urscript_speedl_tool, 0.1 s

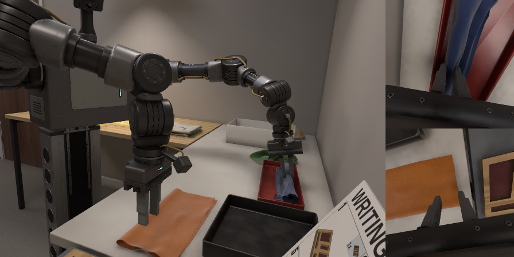R -78 299 490, 0 100 0, -38 0 -92, 33. L 353 334 846, 22 97 -9, -92 24 30, 14. Base. Camera 1161, 1 22 98, 100 -5 0

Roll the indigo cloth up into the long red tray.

speedl(in_tool([0.000, 0.000, 0.000, 0.00, 0.00, 0.00]), a=5) # right
rq_move(179) # right
speedl(in_tool([-0.007, 0.019, 0.009, 0.31, 0.02, 0.00]), a=5) # left
rq_move(243) # left
set_base([0.000, 0.000, 0.00])
